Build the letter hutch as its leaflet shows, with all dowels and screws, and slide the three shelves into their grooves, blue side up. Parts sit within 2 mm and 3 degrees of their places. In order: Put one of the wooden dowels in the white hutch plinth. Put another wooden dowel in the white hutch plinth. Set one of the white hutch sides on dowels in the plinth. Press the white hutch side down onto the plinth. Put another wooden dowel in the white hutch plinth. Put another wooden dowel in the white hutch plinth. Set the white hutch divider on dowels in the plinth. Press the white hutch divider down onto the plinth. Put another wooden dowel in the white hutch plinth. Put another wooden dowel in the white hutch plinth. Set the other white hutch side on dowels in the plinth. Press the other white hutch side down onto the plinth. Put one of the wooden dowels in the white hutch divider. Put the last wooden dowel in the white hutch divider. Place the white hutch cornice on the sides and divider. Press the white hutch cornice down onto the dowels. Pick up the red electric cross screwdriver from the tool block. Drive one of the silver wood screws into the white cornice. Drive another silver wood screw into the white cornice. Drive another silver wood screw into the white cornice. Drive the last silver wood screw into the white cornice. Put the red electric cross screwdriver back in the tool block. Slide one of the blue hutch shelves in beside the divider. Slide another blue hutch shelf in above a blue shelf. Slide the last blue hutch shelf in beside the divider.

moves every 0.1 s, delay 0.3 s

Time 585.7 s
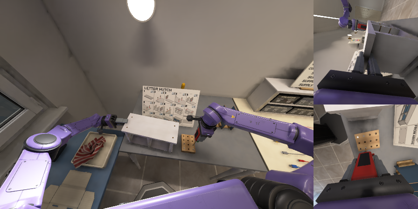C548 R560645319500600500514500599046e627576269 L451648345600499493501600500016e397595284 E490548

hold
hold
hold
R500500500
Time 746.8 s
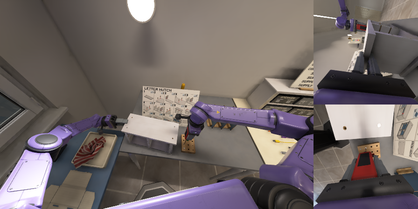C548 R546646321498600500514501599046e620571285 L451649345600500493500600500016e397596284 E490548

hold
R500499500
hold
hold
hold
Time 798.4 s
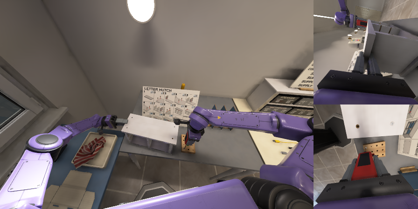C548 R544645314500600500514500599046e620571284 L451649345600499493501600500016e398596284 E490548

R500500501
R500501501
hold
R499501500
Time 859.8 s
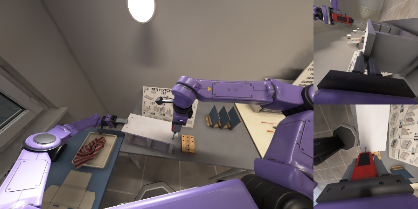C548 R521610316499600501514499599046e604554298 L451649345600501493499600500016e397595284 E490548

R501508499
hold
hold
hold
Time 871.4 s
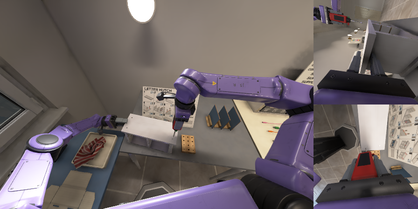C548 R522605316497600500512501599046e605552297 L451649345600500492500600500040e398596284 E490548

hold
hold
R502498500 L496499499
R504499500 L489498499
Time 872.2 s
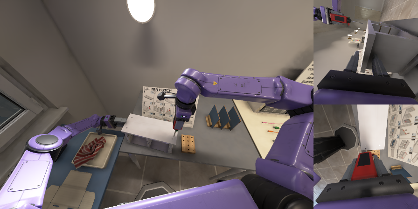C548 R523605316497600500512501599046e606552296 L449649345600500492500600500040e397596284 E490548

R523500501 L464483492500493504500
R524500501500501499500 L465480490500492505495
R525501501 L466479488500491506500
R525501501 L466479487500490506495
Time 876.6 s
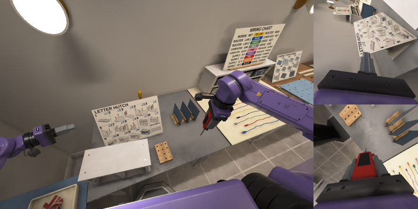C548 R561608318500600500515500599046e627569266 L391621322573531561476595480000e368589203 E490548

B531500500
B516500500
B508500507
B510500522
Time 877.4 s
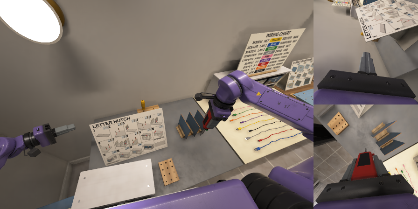C548 R560607319500600501514499599046e626570272 L391620323572531561475595481000e367590210 E490548

R502499494 L502499496
L504497493501500500500
L503498496
hold
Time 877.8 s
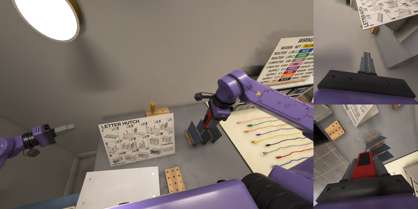C548 R561608318501600500514500599046e627569268 L392622321573531561476595480000e368589206 E490548

hold
hold
hold
hold
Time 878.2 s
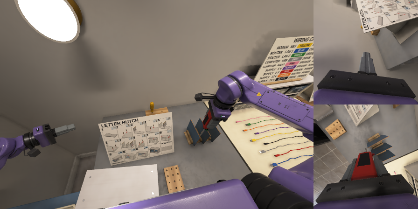C548 R560608318500600500514499599046e627570269 L391621322573531561476595480000e367589207 E490548

hold
hold
hold
R497499505500499500500
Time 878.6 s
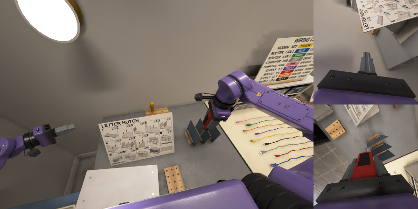C548 R560608319500600501514499599046e626570270 L391621322573531561476595480000e367589208 E490548

R495499510500498500500
R490500520500497500500
R485502529500496500500
R480503537500495500500
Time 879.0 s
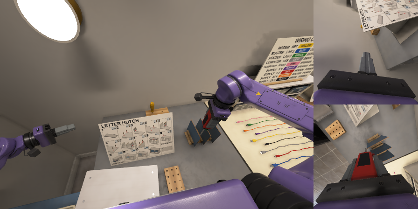C548 R560608319500600500513500599046e627569270 L391621322573531561476595480000e368589207 E490548

R478503540500494500500
R479502540501493501500
R480502540501493501500
R482504540501493501500
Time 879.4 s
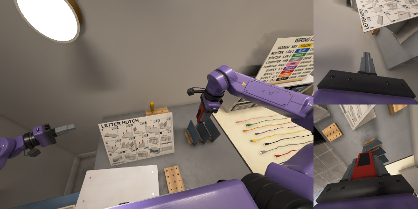C548 R553609332501600499507501600046e620561282 L391621322573531561476595480000e367589207 E490548

R481506540501493500500
R482508541501493500500
R483510542501492500500
R484512542501492500500
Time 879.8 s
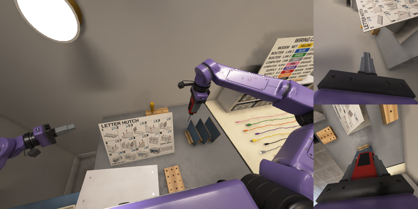C548 R546611347500600499498501600046e610556293 L391621322573531561476595480000e367589207 E490548

R484512542501491500500
R486512541501491501500
R484512540501492501500
R477514535501495500500
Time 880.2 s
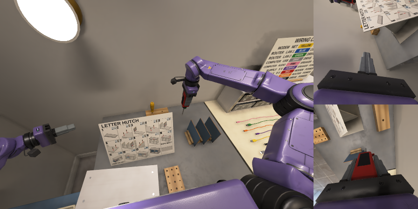C548 R540616363501600499488501599046e599555303 L391621322573531561476595480000e368589207 E490548

R469515530
R464515524
R462515521
R462515520
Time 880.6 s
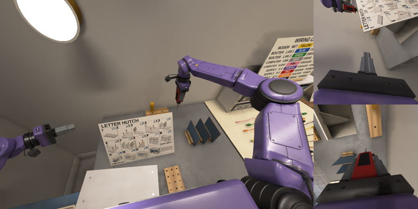C548 R532621376500600499481501598046e585558312 L391621322573531561476595480000e367589207 E490548

R463516520
R466518516
R469520510
R478518504
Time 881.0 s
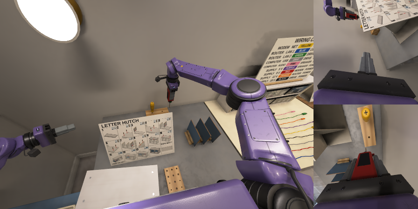C548 R519628384501600500481501598046e568563318 L391621322573531561476595480000e368589207 E490548

R487513500
R495506498
hold
R500499499
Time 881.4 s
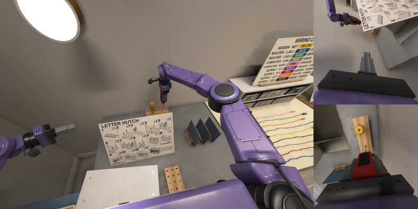C548 R510634387501600500480500598046e559567319 L392621322573531561476595480000e368589207 E490548

R500499500
hold
hold
hold
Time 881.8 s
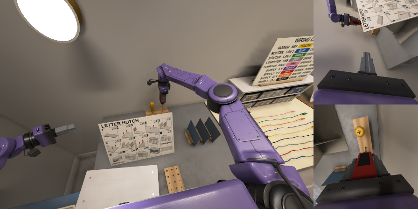C548 R509635387500600500481500598046e558568319 L391621322573531561476595480000e367589207 E490548

hold
R501500499
R501501499
R501503499
R501503499
R501504499
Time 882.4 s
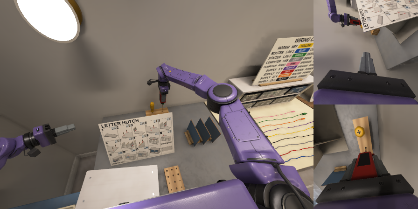C548 R509636387500600500481500598046e558569319 L391621322573531561476595480000e368589207 E490548

R500504499
R500504499
R499504499
R500505500
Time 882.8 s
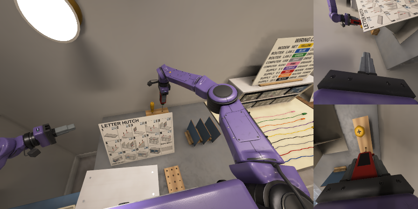C548 R510638387500600500480500598046e558570319 L391621322573531561476595480000e368589207 E490548

R500505500
R500505500
R500505499
R501506499
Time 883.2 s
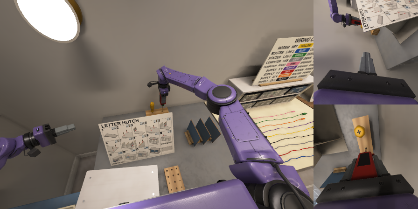C548 R509639387500600500481500598046e558570319 L391621322573531561476595480000e368589207 E490548

R501506499
R501505500
R500505500
R500505499
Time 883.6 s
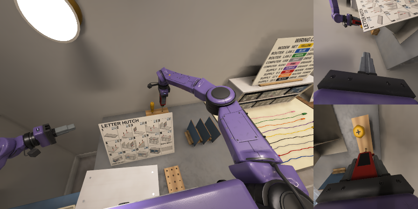C548 R510642387500600500481500598046e558572319 L391621322573531561476595480000e368589207 E490548

R500505499
R501505500
R501505499
R500505499
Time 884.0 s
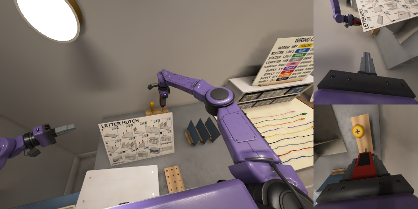C548 R510645387500600500481500598046e557573319 L391621322573531561476595480000e368589207 E490548

R500505499
R500505499
R500505500499500500500
R500505500
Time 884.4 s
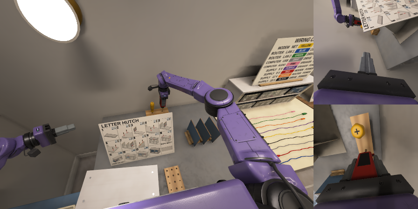C548 R510647387500600501481499598046e558574319 L391621322573531561476595480000e368589207 E490548

R500506500
R500506499
R500505499
R501504499
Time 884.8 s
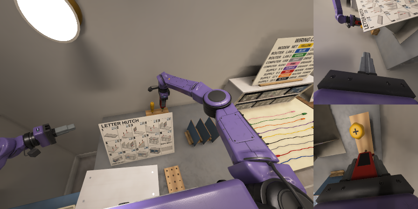C548 R510650387500600500480500598046e556576319 L391621322573531561476595480000e368589207 E490548

R501502499
R501502499
hold
R501502499
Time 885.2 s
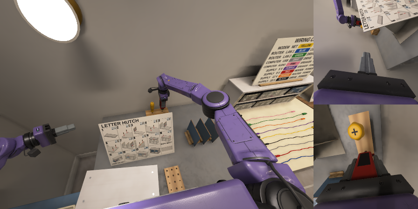C548 R510652387500600500480500598046e556577319 L391621322573531561476595480000e368589207 E490548

R501502499
R500502499
R500501499
R500501499
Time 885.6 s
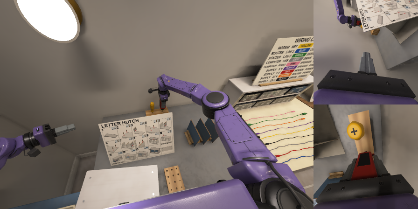C548 R510653387500600500481500598046e556578319 L391621322573531561476595480000e368589207 E490548

R501501499
R501501499
R501502499
R500503499
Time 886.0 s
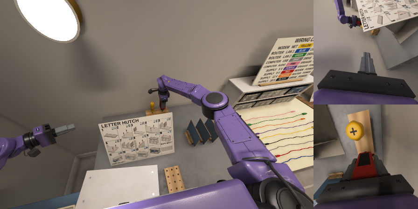C548 R510654387500600500481500598046e556578319 L391621322573531561476595480000e368589207 E490548

R500499500
R500498499
hold
hold
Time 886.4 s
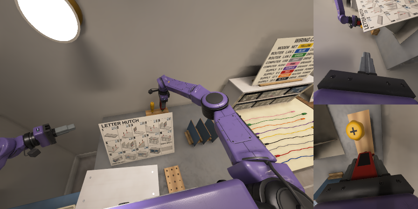C548 R510654387500600500480500598046e555579320 L391621322573531561476595480000e368589208 E490548

hold
hold
R501498499
R501499499500500500515
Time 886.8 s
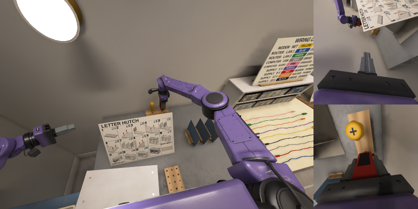C548 R510654387500600500481500598046e556578319 L391621322573531561476595480000e368589207 E490548

R501499499500500500510
hold
hold
R500500500500500500514
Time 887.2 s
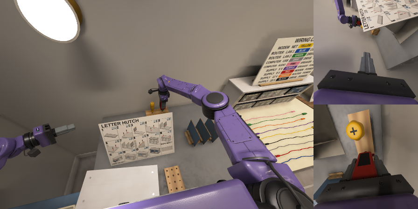C548 R510654387500600500481500598061e556578319 L391621322573531561476595480000e368589207 E490548

hold
hold
hold
hold
